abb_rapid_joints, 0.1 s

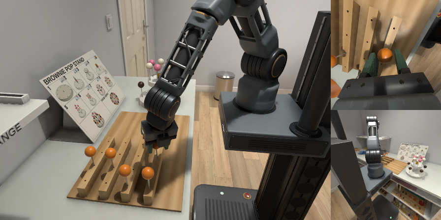R joints -44 35 110 -26 43 126, 398 250 108, 15 -27 -95, -88 -47 0, 42. Torso joints 593. Base. Camera 295 760 539, 13 -85 -50, -99 -14 -1
MoveAbsJ [-44.0,35.1,109.9,-25.7,42.7,125.9], vmax, fine, tool0;
g_MoveTo 42.4;
Set_torso [592.7];
Set_base [0.0,0.0,0.0];

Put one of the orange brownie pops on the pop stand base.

MoveAbsJ [-44.0,35.8,109.8,-26.0,42.1,126.3], vmax, fine, tool0;
g_MoveTo 30.4;
